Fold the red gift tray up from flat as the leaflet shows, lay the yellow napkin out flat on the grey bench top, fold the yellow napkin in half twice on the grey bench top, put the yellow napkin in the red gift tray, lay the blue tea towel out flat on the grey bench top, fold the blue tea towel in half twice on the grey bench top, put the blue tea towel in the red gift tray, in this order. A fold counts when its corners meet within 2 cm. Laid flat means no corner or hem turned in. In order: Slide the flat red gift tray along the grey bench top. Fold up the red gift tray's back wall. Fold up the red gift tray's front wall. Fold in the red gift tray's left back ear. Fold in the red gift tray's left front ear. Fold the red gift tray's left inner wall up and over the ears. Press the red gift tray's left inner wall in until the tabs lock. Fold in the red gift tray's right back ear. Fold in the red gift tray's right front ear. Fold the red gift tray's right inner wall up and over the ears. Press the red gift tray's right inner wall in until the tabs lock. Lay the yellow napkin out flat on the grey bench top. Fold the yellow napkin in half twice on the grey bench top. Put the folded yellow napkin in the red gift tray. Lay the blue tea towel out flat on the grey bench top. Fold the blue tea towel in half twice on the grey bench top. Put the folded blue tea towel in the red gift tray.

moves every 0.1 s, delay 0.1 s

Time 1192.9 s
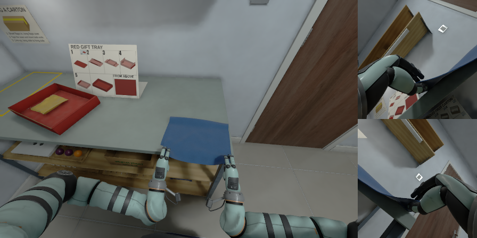C547 R546628310514538592504407537010t513526605i518548606m504548605e607604245 L489627319513538592494593463010t513474605i518453606m504452606e413603278 E508536

Rt500505500i500494499m500495500 Lt500494500i500506499m500506500
Rt500505500i500494499m500494500 Lt500494499i500506498m500506499
Rt500506500m500494500 Lt500493499m500506499
Rt500507499i500495498m500495499 Lt500494498m500503498
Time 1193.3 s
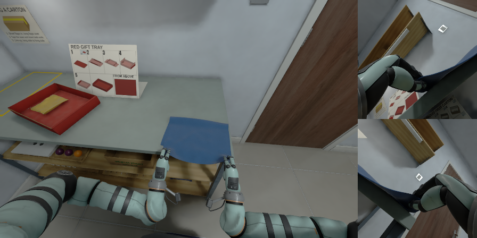C547 R546628310514538592504407537001t513530605i518543606m504543606e607604245 L489627319513538592494593463000t513470605i518457606m503457606e413603278 E508536

Rt500509497i499495498m500496497 Lt501489497i499507498m500504498
Rt501515495i499492497m500493496 Lt501485495i498510496m501506496
Rt501520494i498490496m501492496 Lt501484494i498511495
Lt501483494
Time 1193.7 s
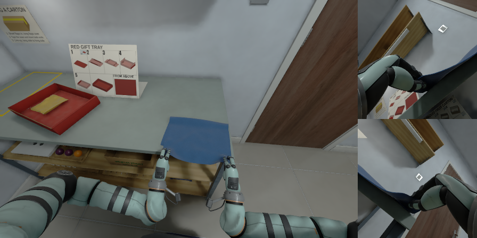C547 R546628310514538592505407537000t512528606i519540605m503542607e607604245 L489627319513538592494593463000t513470605i518459605m503458606e413603278 E508536

hold
Rt502519493
Rm499491495
hold
